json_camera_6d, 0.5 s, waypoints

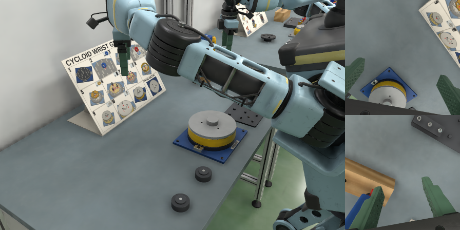R 232 -298 1335, 0 84 54, 13 54 -83, 58. L -144 -159 956, 0 84 55, -7 -55 84, 110. Base. Camera 688, 0 -84 -54
{"right": {"position": [0.232, -0.298, 1.335], "rotation": [0.992, -0.069, 0.110, 0.130, 0.537, -0.834], "gripper": 0.058}, "left": {"position": [-0.144, -0.159, 0.956], "rotation": [-0.998, 0.040, -0.052, -0.066, -0.546, 0.835], "gripper": 0.110}, "base": [0.000, 0.000, 0.000]}

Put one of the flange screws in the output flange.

{"right": {"position": [0.276, -0.200, 1.318], "rotation": [0.769, -0.346, 0.537, 0.639, 0.411, -0.650], "gripper": 0.058}, "left": {"position": [-0.144, -0.158, 0.957], "rotation": [-0.998, 0.041, -0.052, -0.066, -0.545, 0.836], "gripper": 0.110}, "base": [0.000, 0.000, 0.000]}
